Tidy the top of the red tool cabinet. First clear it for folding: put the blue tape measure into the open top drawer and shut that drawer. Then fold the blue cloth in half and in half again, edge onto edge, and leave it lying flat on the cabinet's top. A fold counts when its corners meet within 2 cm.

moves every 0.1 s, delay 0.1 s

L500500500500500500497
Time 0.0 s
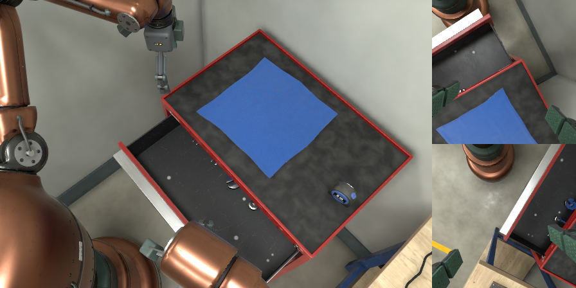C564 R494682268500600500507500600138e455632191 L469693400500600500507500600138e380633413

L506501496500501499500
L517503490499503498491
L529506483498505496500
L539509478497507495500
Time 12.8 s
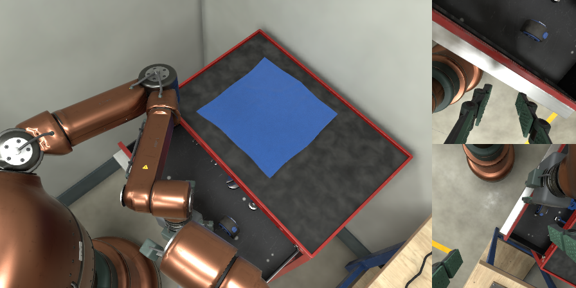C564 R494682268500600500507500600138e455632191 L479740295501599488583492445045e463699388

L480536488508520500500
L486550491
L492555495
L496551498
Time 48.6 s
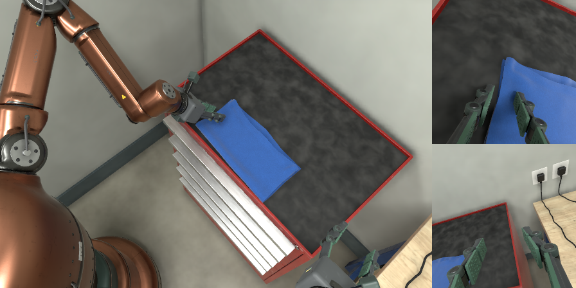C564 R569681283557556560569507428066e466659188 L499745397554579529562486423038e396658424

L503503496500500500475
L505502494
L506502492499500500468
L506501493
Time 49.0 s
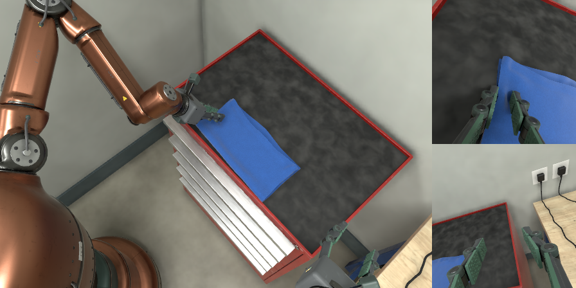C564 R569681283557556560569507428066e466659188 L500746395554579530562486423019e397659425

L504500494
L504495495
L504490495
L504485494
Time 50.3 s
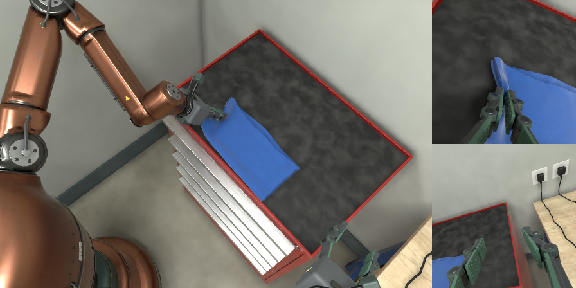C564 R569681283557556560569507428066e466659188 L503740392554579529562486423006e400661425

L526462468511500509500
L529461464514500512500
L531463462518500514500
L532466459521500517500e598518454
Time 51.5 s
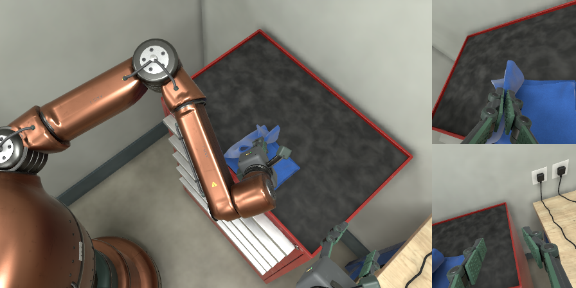C564 R570681283557556560569507428066e465659188 L532722355514562577548564440004e470662374

L525531469513501510500e523510420
L522532473509501506500e515510428
L519532477506501504500e509511437
L517529479
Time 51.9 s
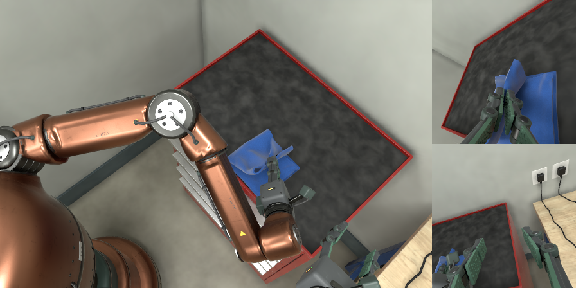C564 R569681283557556560569507428066e466659188 L541731345506548587538580453004e478664346

L515527482501501501500
L512524484
L511520487
L508512491
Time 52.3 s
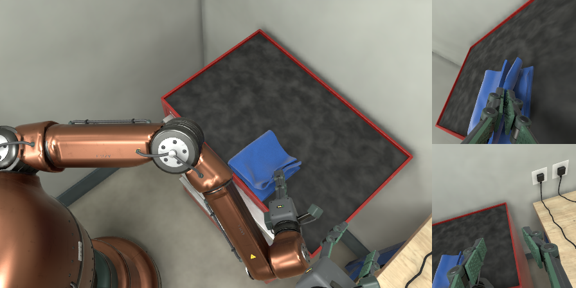C564 R569681283557556560569507428066e465659188 L546739338505546589536582456004e480671332

hold
hold
hold
hold
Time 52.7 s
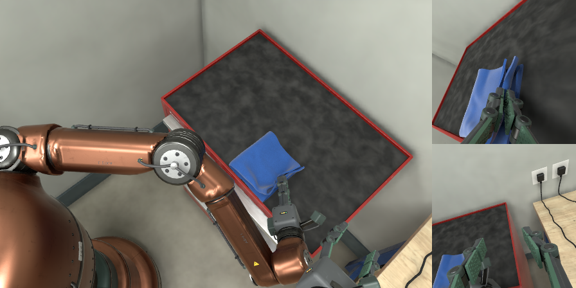C564 R569681283557556560569507428066e465659188 L548742336506546589536582455004e480674328

hold
hold
hold
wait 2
L493491509
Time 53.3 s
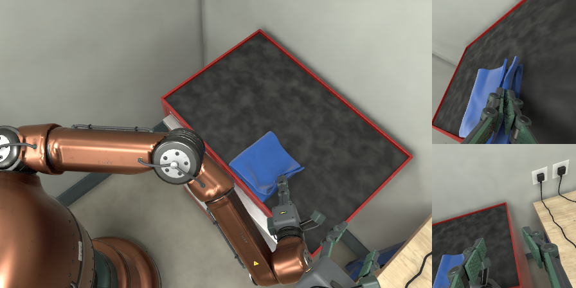C564 R569681283557556560569507428066e465659188 L548742336506546589536582455004e480674329

L486481517e497470520
Re500501500 L479471526499500500500e493452529
L474467531498500499500e489447536
L472466534493499496500e483445549
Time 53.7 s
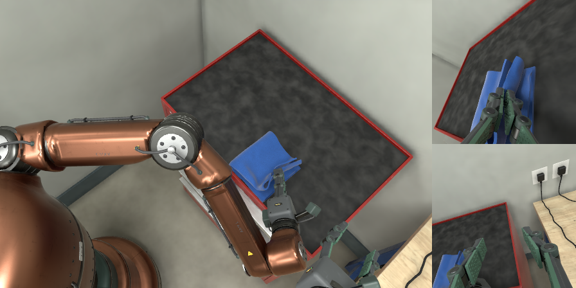C564 R569682283557556560569507428066e466659188 L544737341507546588536581455004e480667334

L471466534489499492500
L474470531488499491500
L479476524490499492500
L492490508497499498500
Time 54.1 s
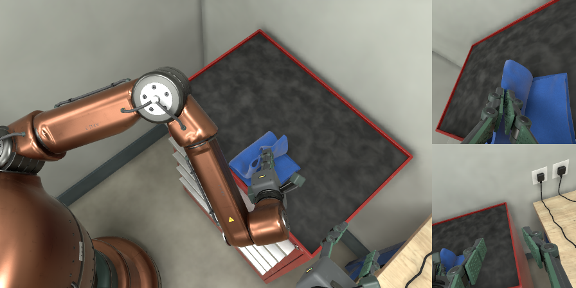C564 R569681283557556560569507428066e466659188 L535726352512554583542573446004e473649351

L506504492505499505500
L516519479510499509500
L521527474511500509500
L519530475509500506500
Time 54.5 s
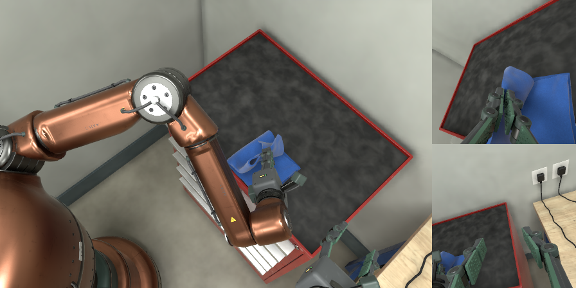C564 R570681283557556560569507428066e465659188 L537728350508552585540577450004e473650351

L516528478506501504500
L514526481504501502500
L514524483
L513521484e504524477
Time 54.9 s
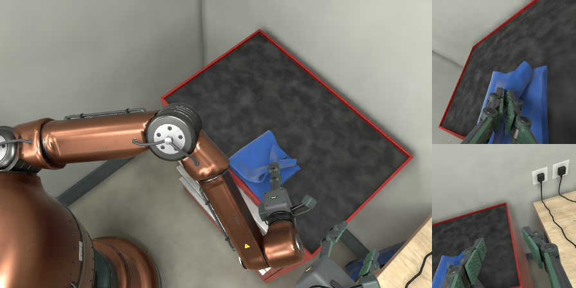C564 R569681283557556560569507428066e466659188 L542737343505546589536582455004e479662337

L511516487e502518481
L507510491e500510487
hold
L501502498
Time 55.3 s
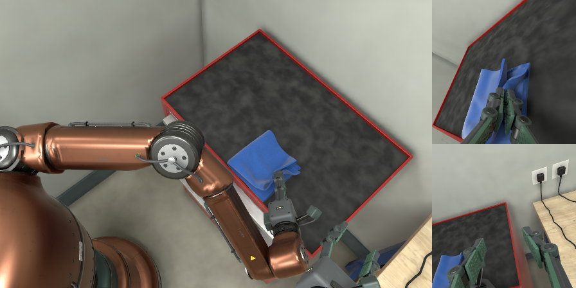C564 R569681283557556560569507428066e465659188 L546742339506546589536582456004e480669330

hold
hold
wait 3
L499498501500500500511
L498496502500500500520
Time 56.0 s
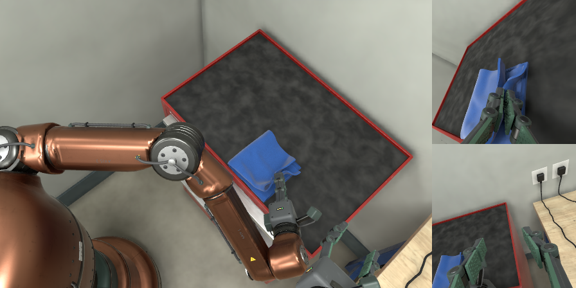C564 R569681283557556560569507428066e465659188 L546742339506546589536582455004e480670329

L497494503
L498494501499500499514
L506494492492500494500
L514494482485500488500
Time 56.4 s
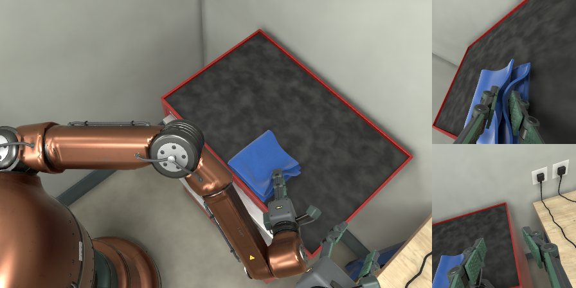C564 R569681283557556560569507428066e466659188 L545741339506546589536582455025e480668331

L519489476478500482500
L519482476475500480508
L517471480473500478500
L514460483472500477516e483455547
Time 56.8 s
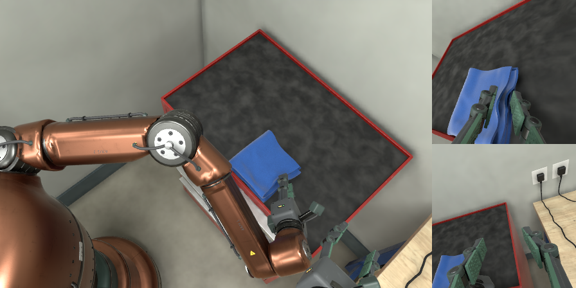C564 R570681283557556560569507428066e466659188 L550738333515561578548565441029e479662336

L512451484473500478500e480456548
L512446484475500480522e478460543
L513445482478500483500e481468532
L515447482481500486514
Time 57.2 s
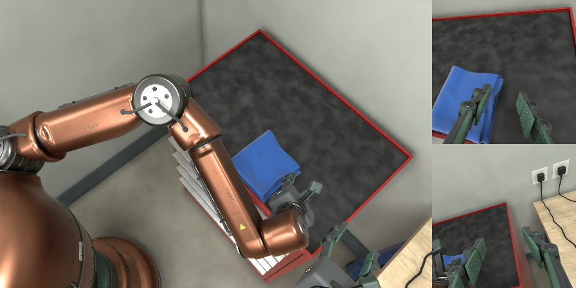C564 R569681283557556560569507428066e466659188 L555724327532575558560532426052e473649350

L514454483485500489500
L511463486489500491500
L506477492493500494500
L503488496
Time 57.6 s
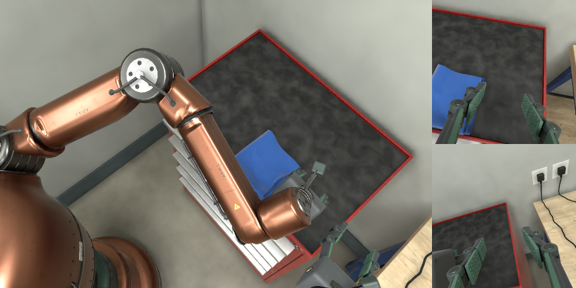C564 R569681283557556560569507428066e465659188 L559709322542580543563509422066e469642356

hold
hold
hold
L498503504497494500500
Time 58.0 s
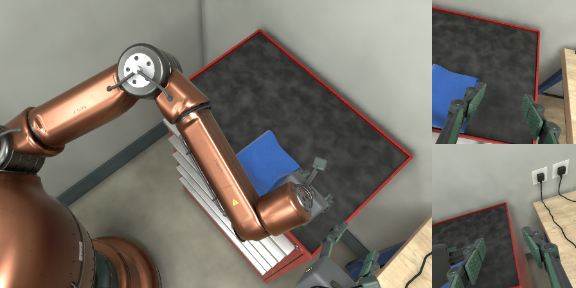C564 R570681283557556560569507428066e466659188 L560706321545580541563504422066e468641358

L497507508494487500497
L495512513490478501500
L494515516487472501500e505509498
L494516519486468501500e504509499
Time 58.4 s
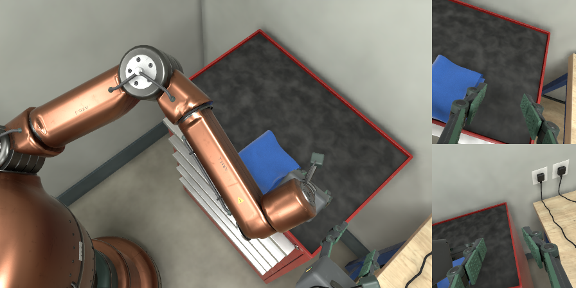C564 R569681283557556560569507428066e466659188 L559709324538583541574500432063e469642358

L493517520485467500500e504509502
L493518520485466500500e502510505
L493518520484466500500e503511507
L493518520484466500497e503512509
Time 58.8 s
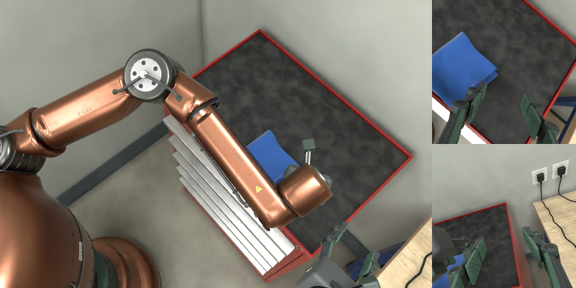C564 R569681283557556560569507428066e465659188 L557714330523590538593491464063e470645358

L493517520484466500500e502512512
L493517520484466500500e501510513
L493517519484466500500
L493518519484466501500
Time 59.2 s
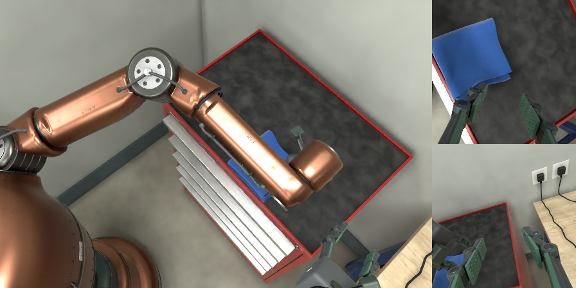C564 R569681283557556560569507428066e465659188 L555720336510596527599488503060e470649361

L494517519484466501500
L494518518484466501500
L495518517485466500497
L495518514486470500500
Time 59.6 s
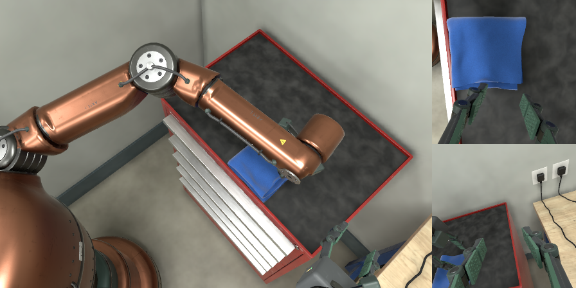C564 R570681283557556560569507428066e465659188 L553726342502599512591493542060e470653367

L496517511489475500500e494506517
L497519508492485500500
L497522507496492500500
L498525504
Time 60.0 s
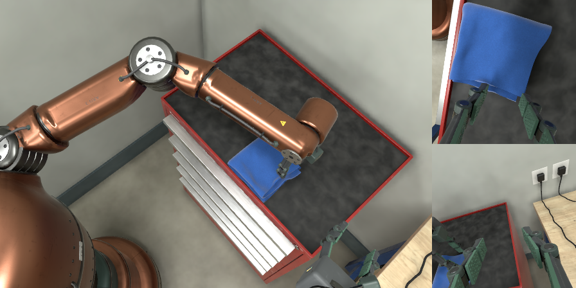C564 R569681283557556560569507428066e465659188 L552732346500600500576500564057e468655373

L499526503
L500525501
L499524500
L499517499
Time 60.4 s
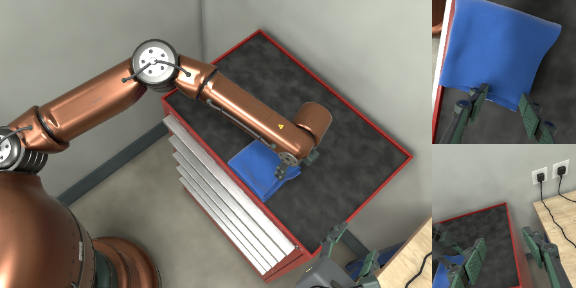C564 R570681283557556560569507428066e466659188 L552740347500600500576500565057e468659375

hold
hold
hold
L499487500
L497472501
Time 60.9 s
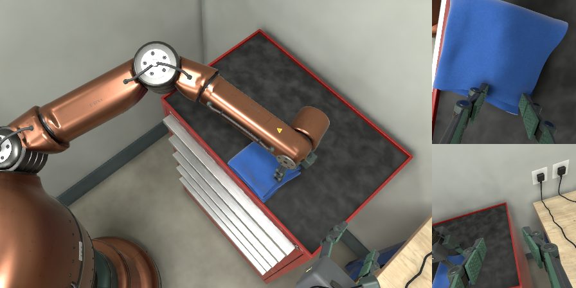C564 R569681283557556560569507428066e465659188 L552743347500600500576500565057e469661376

L489455503e488475508
L478447507500500500503e480469517
L464449511e470465528
L452456515500500501505
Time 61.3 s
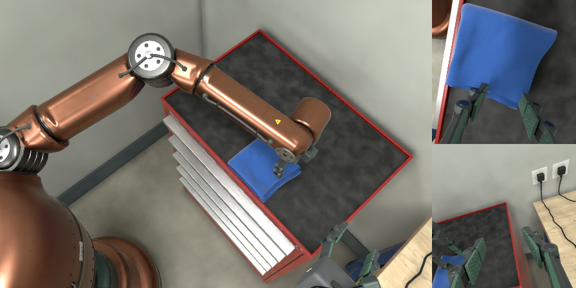C564 R570681283557556560569507428066e466659188 L550733347500600500576500565058e465655378

L445462518
L442465518500500501500
L442466518
L445468516500500501503
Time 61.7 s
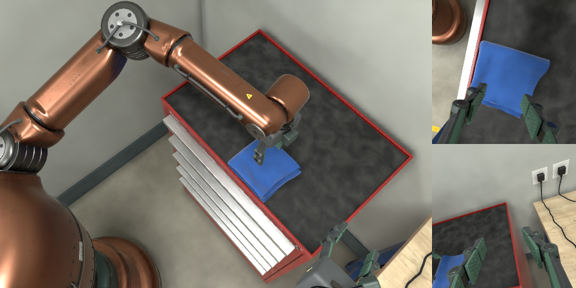C564 R570681283557556560569507428066e466659188 L534719353501600500576500565063e452646391

L454473514
L465480510e472491518
L478488507
L489494503
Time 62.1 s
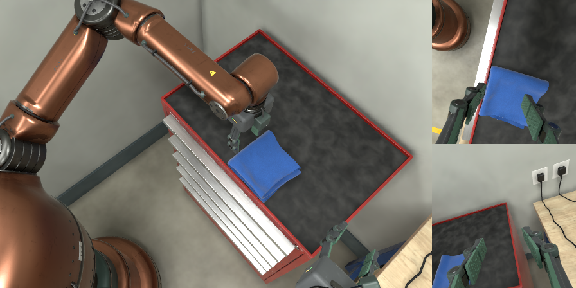C564 R569681283557556560569507428066e466659188 L518710358501600500576499565066e439643401

hold
hold
hold
hold
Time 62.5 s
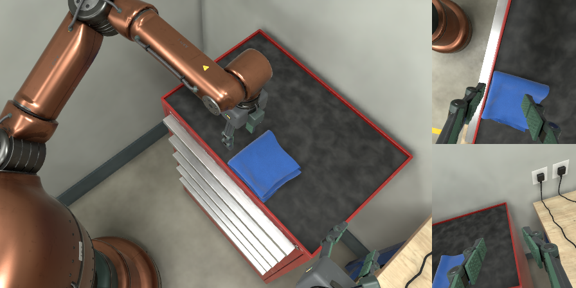C564 R570681283557556560569507428066e466659188 L516709358500600500576500565066e437642402

L511505496499500499494
L523511491497500497484
L539518485496500496500
L549522481494500495480
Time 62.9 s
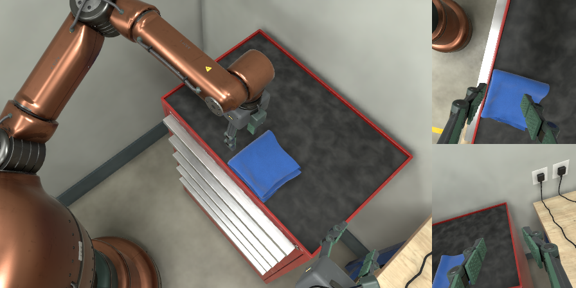C564 R569681283557556560569507428066e465659188 L518710358501600499576500565060e439642401

L556525479494500494500e534513476
L558526478493500493486e534515475
L559527478493500493500e534518473
L560527477493500492482e534521472
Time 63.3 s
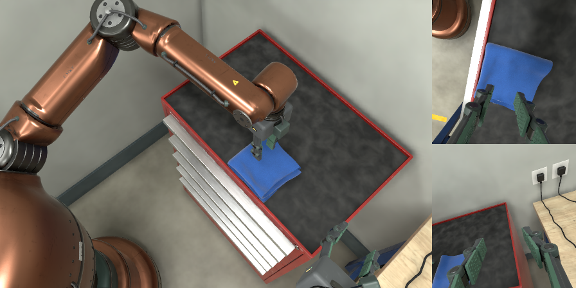C564 R569681283557556560569507428066e465659188 L535717351505600492576501565036e450646394

L560527478493500492500e534523470
L558527479493500492490
L548529482494500493500
L536531487495500495500
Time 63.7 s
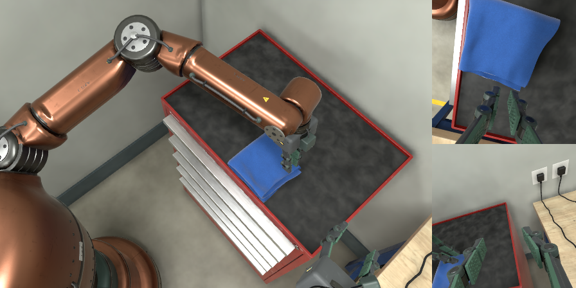C564 R570681283557556560569507428066e465659188 L554726344512598484576501565014e461653384

L522534493
L512535497
L504534500
L501530501
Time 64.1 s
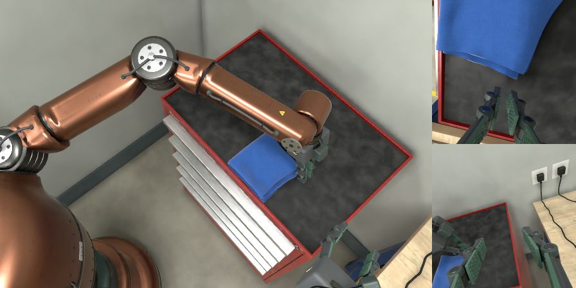C564 R570681283557556560569507428066e465659188 L563737341515597480576501565014e467662378

L499521504e499507503
Re499499499 L499511506
L499503509
L499499509
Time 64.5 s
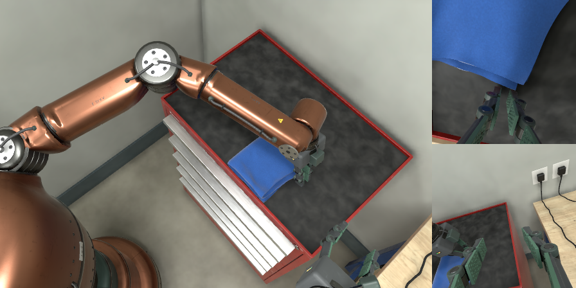C564 R569682283557556560569507428066e466659188 L563745342516597480576501565014e468665379

L499499509
L499500508
L500500507
L500500506
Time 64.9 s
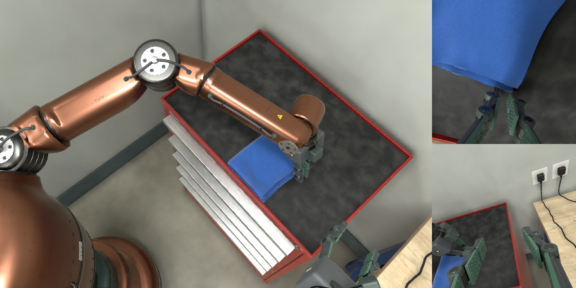C564 R569681283557556560569507428066e465659188 L563745344516597480576501565014e467665380

L499499504
hold
hold
hold
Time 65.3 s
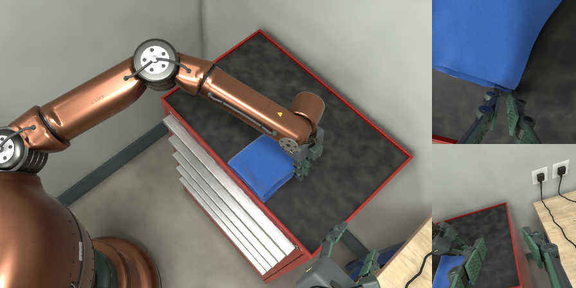C564 R569681283557556560569507428066e465659188 L563745346516597480576501565014e467665381

L501499501
L503499503
L504500503
L505500503
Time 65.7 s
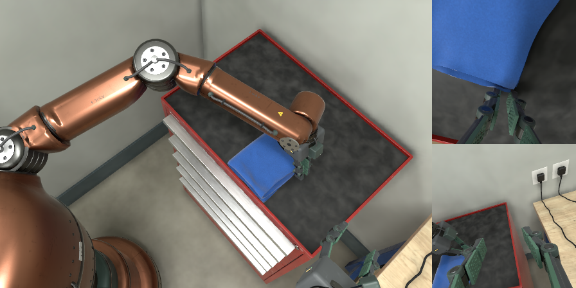C564 R569681283557556560569507428066e465659188 L564745346516597480576501565014e467665380

L506499500
L507497497
L510490492
L511480489
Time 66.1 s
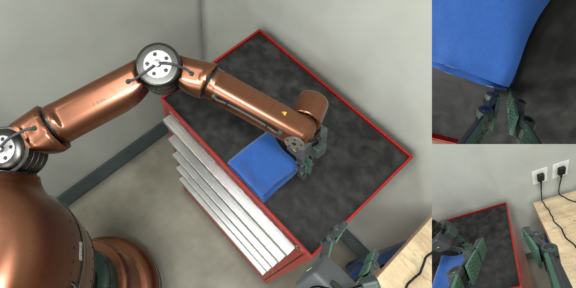C564 R569681283557556560569507428066e465659188 L566745346516597480576501565014e468666378

L506464490
L496452494501500500513
L478449503503499502500e483467513
L460452509505500504524e477463523
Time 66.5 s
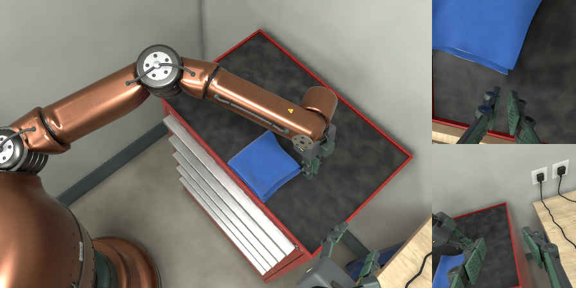C564 R570681283557556560569507428066e465659188 L567734344516597481576500565018e469664375

L446461513507500506500e470463530
L439466515508500507521e465467533
L436469517508500508500e465471531
L435470517508500508514e466474528
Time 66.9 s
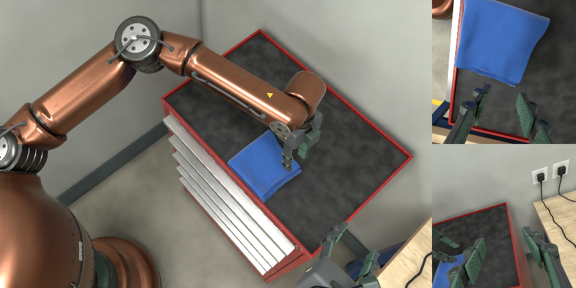C564 R569681283557556560569507428066e465659188 L551721348512599488576499565050e460652384

L437471517508500508500e467478525
L440473515508500508512e469481522
L450477513506500507500e475486517
L461483510505500506500
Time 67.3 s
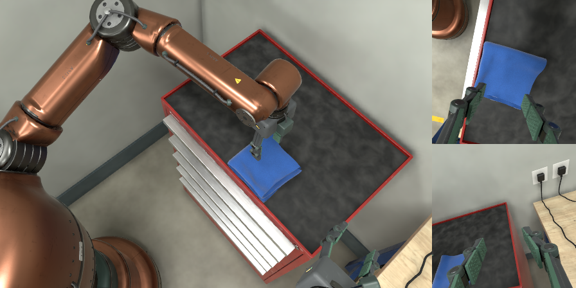C564 R569681283557556560569507428066e465659188 L532711353505600497576499566066e449644393

L476490506
hold
hold
hold
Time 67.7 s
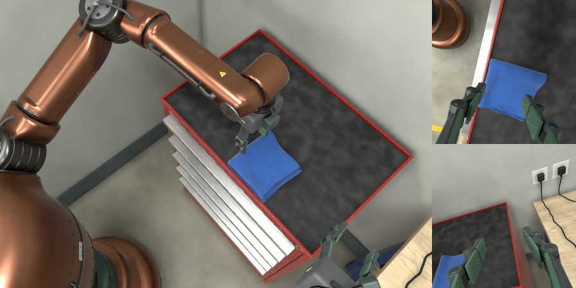C564 R569681283557556560569507428066e465659188 L524708355501600500576499566066e444641397

hold
hold
hold
hold
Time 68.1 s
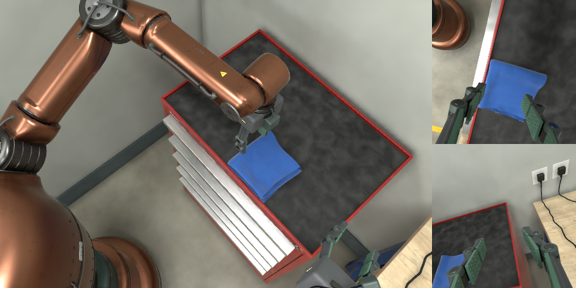C564 R569681283557556560569507428066e465659188 L524708355500600500576500566066e444641396

hold
hold
hold
hold
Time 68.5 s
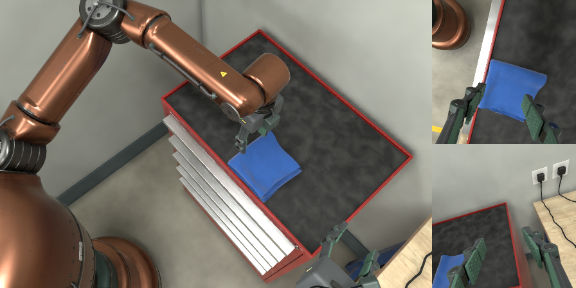C564 R569681283557556560569507428066e465659188 L524708355500600500576500566066e444641396

done
